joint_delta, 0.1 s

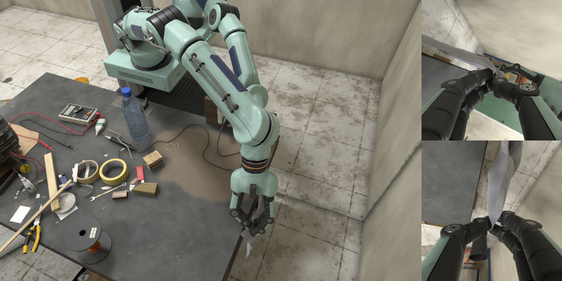R joints 26 51 -9 50 -45 62 -50, 700 -712 558, 15 -35 -92, 97 25 6, 0, tips 0 -5 176, 15 5 177, -15 4 179. L joints -41 98 7 31 88 17 76, 663 -567 554, 37 -89 -28, 44 -10 89, 0, tips 0 0 174, 15 -7 179, -15 -7 179. Torso joints 136. Camera 776 -1068 1305, -30 59 -75, 91 41 -4

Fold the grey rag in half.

R504499502512504485507500t500528483i500478488m500476486 L489509465483460505560500t500475484i500524487m500526486
